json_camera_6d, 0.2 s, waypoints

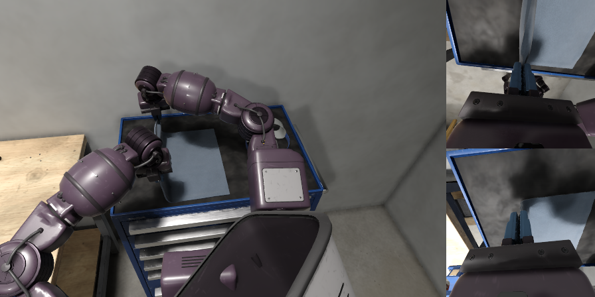R -235 -122 1065, -6 49 87, 97 -19 17, 4. L -188 77 875, 2 50 86, 98 -17 7, 4. Camera 805, 3 -69 -72
{"right": {"position": [-0.235, -0.122, 1.065], "rotation": [-0.247, -0.850, 0.465, 0.967, -0.188, 0.170], "gripper": 0.004}, "left": {"position": [-0.188, 0.077, 0.875], "rotation": [-0.182, -0.848, 0.497, 0.983, -0.167, 0.074], "gripper": 0.004}}

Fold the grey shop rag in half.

{"right": {"position": [-0.183, -0.140, 1.060], "rotation": [-0.237, -0.846, 0.478, 0.971, -0.192, 0.143], "gripper": 0.000}, "left": {"position": [-0.137, 0.057, 0.870], "rotation": [-0.192, -0.847, 0.496, 0.979, -0.198, 0.041], "gripper": 0.000}}
